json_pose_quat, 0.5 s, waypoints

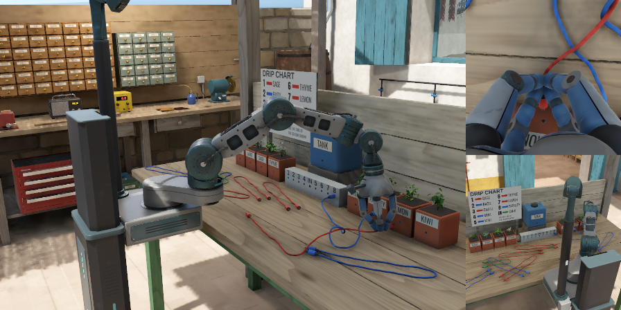R 591 -439 891, 5 -16 -99, 70 71 -9, 3, tips 0 -10 158, 11 0 159, 0 12 160, -12 0 160. Base. Camera -435 -1427 1466, 45 86 -24, 88 -48 -3
{"arm": {"position": [0.591, -0.439, 0.891], "rotation": [0.052, 0.374, 0.924, -0.067], "gripper": 0.003, "thumb": [0.000, -0.010, 0.158], "index": [0.011, 0.000, 0.159], "middle": [0.000, 0.012, 0.160], "ring": [-0.012, 0.000, 0.160]}, "base": [0.000, 0.000, 0.000]}

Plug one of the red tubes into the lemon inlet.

{"arm": {"position": [0.604, -0.440, 0.889], "rotation": [0.059, 0.372, 0.924, -0.070], "gripper": 0.000, "thumb": [0.000, -0.005, 0.155], "index": [0.001, 0.000, 0.154], "middle": [0.000, 0.002, 0.155], "ring": [0.000, 0.000, 0.154]}}
